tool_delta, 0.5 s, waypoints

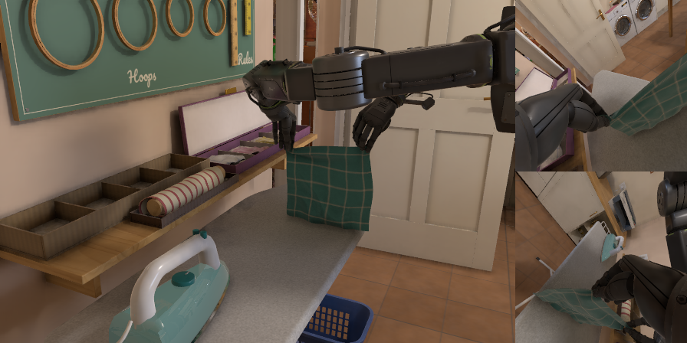R 255 263 1010, -29 93 21, -56 2 -83, 0, tips 12 36 105, 18 40 105, 4 42 106, -11 38 102, -23 40 92. L 80 280 1100, 11 99 -3, -41 1 -91, 0, tips 12 -35 105, 14 -46 106, 2 -38 105, -10 -39 102, -24 -40 92. Base. Camera 1366, 0 30 95, 100 0 0

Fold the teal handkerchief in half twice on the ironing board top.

R509532516505506500500t504524489i498489495m500493496r500500500l500500500 L494531516506500501500t503476489i502515494m502506497l500499500
